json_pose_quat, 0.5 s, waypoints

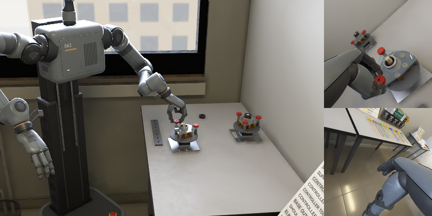R 443 -405 158, 0 0 -100, 100 0 0, 96, tips 17 -13 122, 29 106 123, 6 107 125, -18 107 121. L 460 303 116, 0 -1 -100, -67 -74 1, 22, tips 17 -25 123, 25 -64 125, 6 -63 125, -13 -40 66. Base. Camera 1541 -894 883, -64 65 -40, 71 71 1
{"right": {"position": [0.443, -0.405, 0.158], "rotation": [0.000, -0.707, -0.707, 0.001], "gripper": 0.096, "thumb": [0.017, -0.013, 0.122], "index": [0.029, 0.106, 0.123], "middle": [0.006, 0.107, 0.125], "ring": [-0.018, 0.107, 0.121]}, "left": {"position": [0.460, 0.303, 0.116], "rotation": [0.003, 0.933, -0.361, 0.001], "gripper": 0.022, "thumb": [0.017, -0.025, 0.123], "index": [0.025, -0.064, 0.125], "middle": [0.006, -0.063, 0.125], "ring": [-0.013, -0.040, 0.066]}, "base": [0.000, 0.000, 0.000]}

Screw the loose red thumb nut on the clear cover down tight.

{"right": {"index": [0.029, 0.106, 0.124]}, "left": {"position": [0.459, 0.303, 0.116], "rotation": [0.006, 0.799, -0.602, 0.000], "gripper": 0.005, "thumb": [0.018, -0.038, 0.120], "index": [0.024, -0.056, 0.123], "middle": [0.006, -0.057, 0.122], "ring": [-0.013, -0.040, 0.061]}, "base": [0.000, 0.000, 0.001]}
